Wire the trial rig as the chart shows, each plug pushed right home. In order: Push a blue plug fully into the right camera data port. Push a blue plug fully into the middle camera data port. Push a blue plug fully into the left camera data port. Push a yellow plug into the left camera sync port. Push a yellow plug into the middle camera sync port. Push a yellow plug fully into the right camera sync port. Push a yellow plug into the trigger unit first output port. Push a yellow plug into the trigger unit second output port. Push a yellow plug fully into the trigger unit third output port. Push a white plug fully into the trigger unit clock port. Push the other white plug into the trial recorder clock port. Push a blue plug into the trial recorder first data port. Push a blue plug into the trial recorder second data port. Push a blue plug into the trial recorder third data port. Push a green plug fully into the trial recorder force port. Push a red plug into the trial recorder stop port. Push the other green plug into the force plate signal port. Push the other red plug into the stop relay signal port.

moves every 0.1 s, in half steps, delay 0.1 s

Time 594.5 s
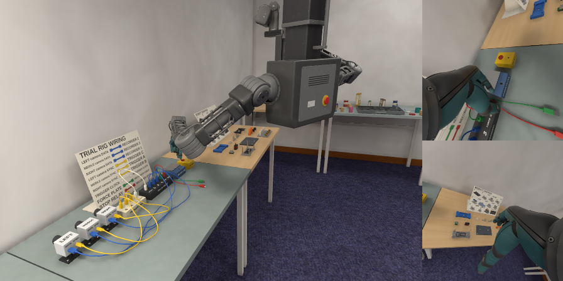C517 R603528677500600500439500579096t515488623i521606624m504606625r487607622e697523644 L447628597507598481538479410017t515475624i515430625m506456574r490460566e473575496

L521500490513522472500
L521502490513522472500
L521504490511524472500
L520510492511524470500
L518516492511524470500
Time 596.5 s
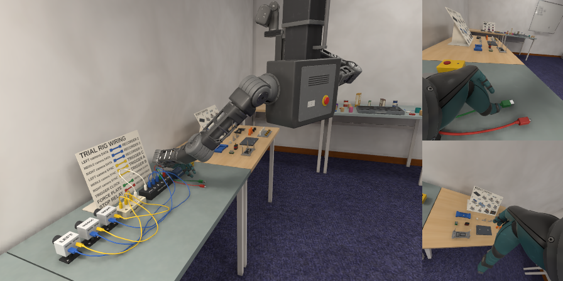C517 R603528677500600500439500579096t515488623i521606624m504606625r487607622e697523644 L464653592563577485473504404017t515475624i515430625m506456574r490460566e481587515

hold
hold
L509506498
L520512494
L533520489500502500500
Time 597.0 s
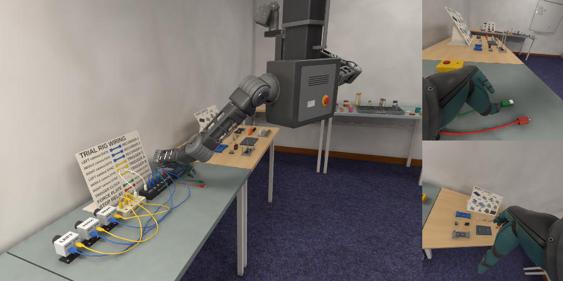C517 R602528677500600500439500579096t515488623i521606624m504606625r487607622e697523644 L465654591563577485473503404017t515475624i515430625m506456574r490460566e481587515

L536526488
L531530491
L522532495
L513530497
L506524499
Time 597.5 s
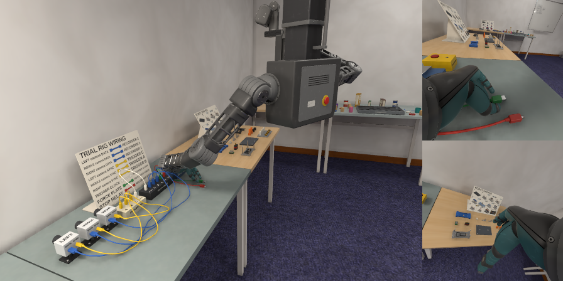C517 R603528677500600500439500579096t515488623i521606624m504606625r487607622e697523644 L473661589562577485472504404017t515475624i515430625m506456574r490460566e485590511

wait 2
L502504498
Lt497500500
hold
Lt496500500
hold
Lt497496500i499504500
Lt498496500
Lt498495500i500504500
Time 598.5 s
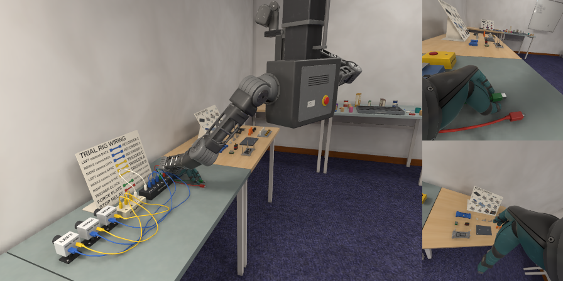C517 R602528677500600500439500579096t515488623i521606624m504606625r487607622e697523644 L473663589562577484472503404015t517474625i515432625m506456574r490460566e486591513

Lt498495500i501505500
Lt498495500i501505500
Lt497495500i500505500
Lt497494499i500505500
Lt497493499i500505500
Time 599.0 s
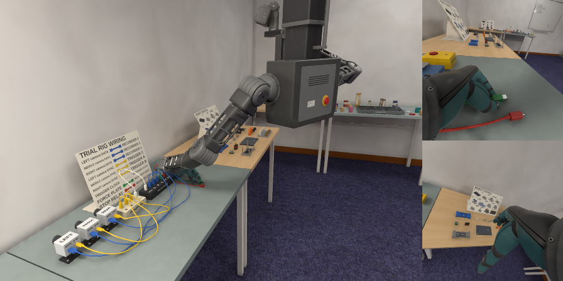C517 R602528677500600500439500579096t515488623i521606624m504606625r487607622e697523644 L473663589562577484472503404007t518470625i516439626m506456574r490460566e486591513

Lt497493499i501505500
Lt498492498i501506498m500500499
Lt498486495i502513495m500500497r500500497
Lt499480492i503518492
Lm500500497r500500497
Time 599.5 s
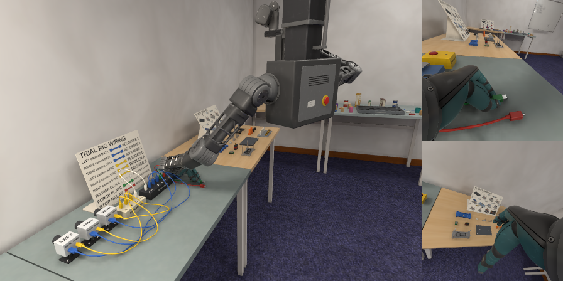C517 R603528677500600500439500579096t515488623i521606624m504606625r487607622e697523644 L473663589562577484472503404004t518468625i516442625m506456573r490460564e486591513

Lt499480493i503518493m500500497r500500497
Lm500500497
Lm500500497r500500497
hold
L502500500m500500497r500499497
L504484499e493492484
L507464497500500502500
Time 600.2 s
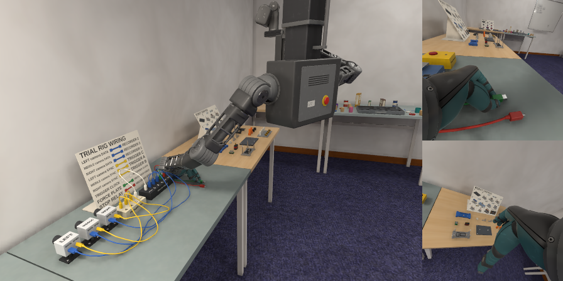C517 R603528677500600500439500579096t515488623i521606624m504606625r487607622e697523644 L473663589562577485472504404003t518467624i516442625m507456567r490459558e486591513

L502440498497496505500t499486496i502513495m500500497r500499498
L500426502495490511500t499491498i501509497
L494424507490484518500t500490497r500499499
L489430512486480526500t501487496i502511496m500499498
L486436515486478527500t501485495i502513495m500499499r500499500
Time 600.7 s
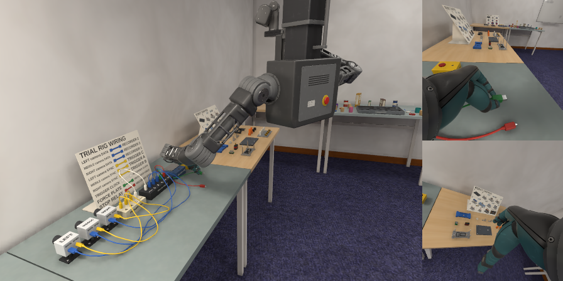C517 R603528677500600500439500579096t515488623i521606624m504606625r487607622e697523644 L473648589555582485480496402004t516468625i516441625m507456564r490458556e483587500

L486440517486476527500t501484495i502515495
L486448517486476527500t501482494i503517494
L483452519486476527500t502481494i504519493
L481460518486476527500
L481468518485476529500
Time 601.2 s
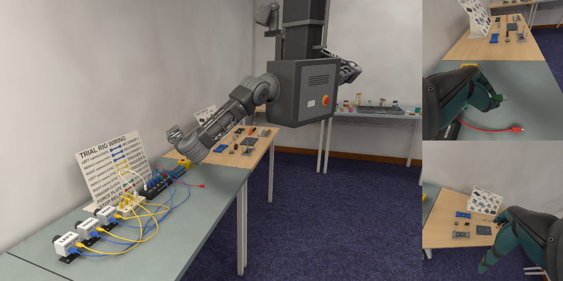C517 R603528677500600500439500579096t515488623i521606624m504606625r487607622e697523644 L468634594537591484503481402004t517467624i518441626m507455563r490457556e477578493

L479482520485476529500t502481493i500519492
L478492524486476527500t502487496i498514495
L476498523486478527500t502491498i498509497
L476498525485478529500
L476500523485476529500
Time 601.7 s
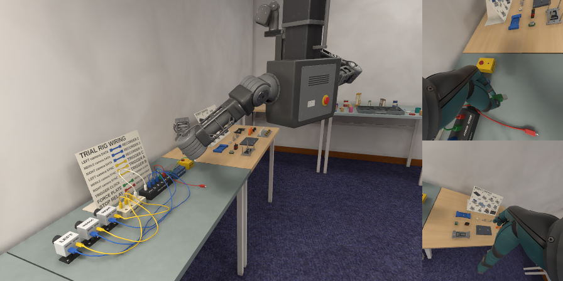C517 R603528677500600500439500579096t515488623i521606624m504606625r487607622e697523644 L462631599517596477529473408004t518467625i516441626m507455563r490457556e474577497

L476500525485476529500t500490497
L476502523483476529500t500491497
L476502525483476529500t500490497
L478502524485476529500t500488496i502512496
L476502523485476529500t500486496i502514495
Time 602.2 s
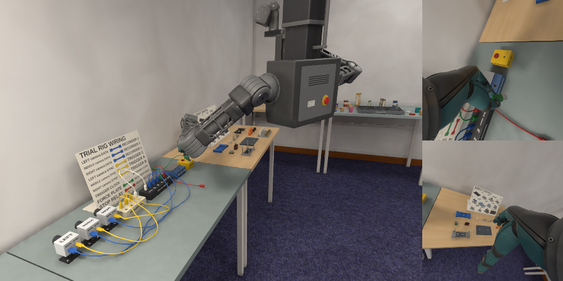C517 R603528677500600500439500579096t515488623i521606624m504606625r487607622e697523644 L455631605499594466555472421004t518467625i516441626m507455563r490457556e475580509

L476502523485478529500t500488497i502512496
L476504525483478529500t500490497i501510496
L478506524483476529500t500491497i501509497
L478506524485476529500
L479508522485478529500t501489497i502511497
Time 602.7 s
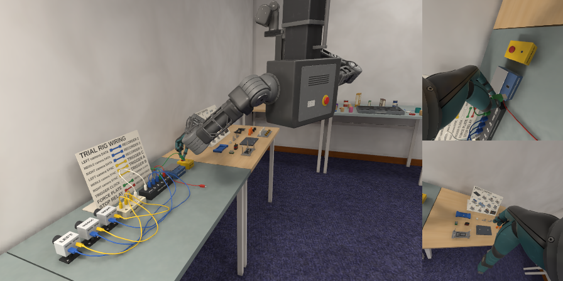C517 R603528677500600500439500579096t515488623i521606624m504606625r487607622e697523644 L448631610484586452576479438004t518467625i516441625m507455563r490457556e477582525

L479510522486478527500t500491497i501509497
L479516520486476527500t500490497i501510496
L481520520486478527500
L486534515487484522500t500491497i501509497
L490548510493488515500t500489497i502511497
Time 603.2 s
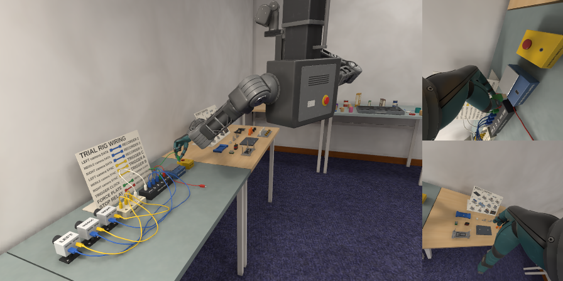C517 R603528677500600500439500579096t515488623i521606624m504606625r487607622e697523644 L442634615475574438590493456004t518467625i516441625m507455563r490457556e483581542

L495550503496494507500t500491498i501509498
L498538502t500489497i502511496
L500520500t500487496i502513495
L500508500t500491498i501509497
hold
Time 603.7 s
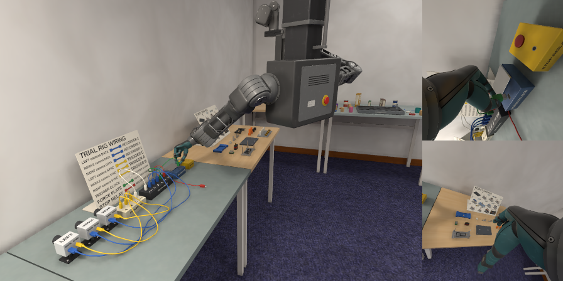C517 R603528677500600500439500579096t515488623i521606624m504606625r487607622e697523644 L441643616474572435592496460004t518467625i516441625m507455563r490457556e488582550

hold
hold
hold
L502502500492502506500
L505506503487506511500
L507506506484508515500
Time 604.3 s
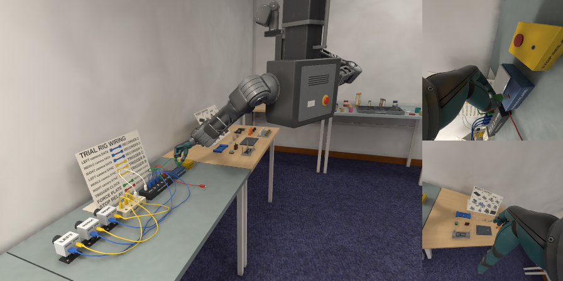C517 R602528677500600500439500579096t515488623i521606624m504606625r487607622e697523644 L441643616472569433591498459004t518467625i516441625m507455563r490457556e488582550

L505506503485508513500
L502508500490504508500
L502512500
L500514500
L500514500
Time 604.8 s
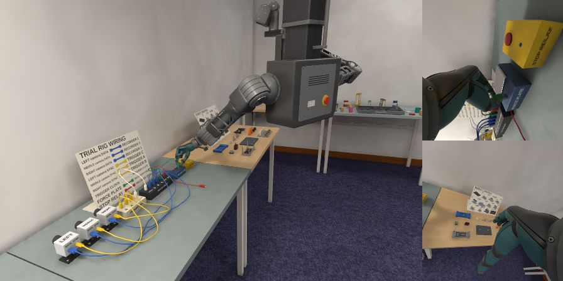C517 R603528677500600500439500579096t515488623i521606624m504606625r487607622e697523644 L442645617464561429590501456004t518467625i516441625m507455563r490457556e492582555

hold
Lt501490497i502510497
Lt502488496i502512496
Lt502486495i502514495
Lt502485495i503516494
